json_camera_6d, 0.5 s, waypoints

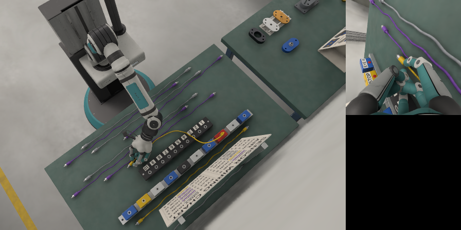R -190 225 1294, -43 80 42, 80 11 59, 23, tips 0 21 112, 14 -5 147, -16 -16 86, -9 12 147, -23 -8 146. Base. Camera 1311, -1 -34 -94
{"arm": {"position": [-0.190, 0.225, 1.294], "rotation": [-0.427, -0.590, 0.685, 0.797, 0.111, 0.593], "gripper": 0.023, "thumb": [0.000, 0.021, 0.112], "index": [0.014, -0.005, 0.147], "middle": [-0.016, -0.016, 0.086], "ring": [-0.009, 0.012, 0.147], "little": [-0.023, -0.008, 0.146]}, "base": [0.000, 0.000, 0.000]}

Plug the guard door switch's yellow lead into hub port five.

{"arm": {"position": [-0.187, 0.229, 1.299], "rotation": [-0.425, -0.590, 0.686, 0.798, 0.113, 0.592], "gripper": 0.026, "thumb": [0.000, 0.028, 0.100], "index": [0.013, -0.004, 0.147], "middle": [-0.013, -0.017, 0.094], "ring": [-0.009, 0.012, 0.147], "little": [-0.023, -0.008, 0.146]}, "base": [0.000, 0.000, 0.000]}
